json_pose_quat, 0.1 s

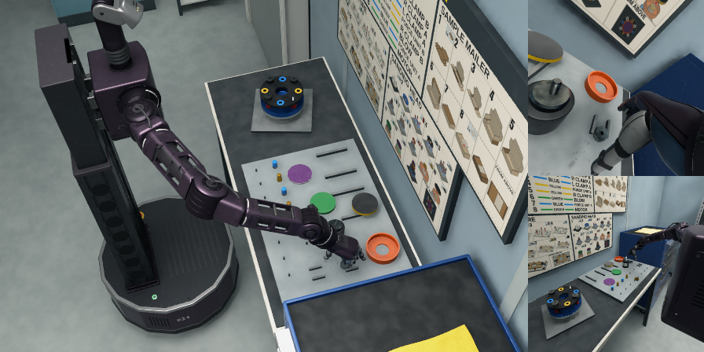R 495 -562 72, 0 0 -100, 93 -36 0, 60, tips 13 -10 103, 13 88 104, 5 37 63, -8 34 55, -18 33 50. Base. Camera 129 -1400 1577, 12 61 -78, 96 -28 -7
{"arm": {"position": [0.495, -0.562, 0.072], "rotation": [0.001, -0.823, -0.568, -0.001], "gripper": 0.060, "thumb": [0.013, -0.010, 0.103], "index": [0.013, 0.088, 0.104], "middle": [0.005, 0.037, 0.063], "ring": [-0.008, 0.034, 0.055], "little": [-0.018, 0.033, 0.050]}, "base": [0.000, 0.000, 0.000]}

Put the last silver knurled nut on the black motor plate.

{"arm": {"position": [0.495, -0.562, 0.071], "gripper": 0.049, "thumb": [0.013, 0.000, 0.106], "index": [0.013, 0.079, 0.107], "middle": [0.005, 0.037, 0.061], "ring": [-0.008, 0.034, 0.053], "little": [-0.018, 0.033, 0.049]}}
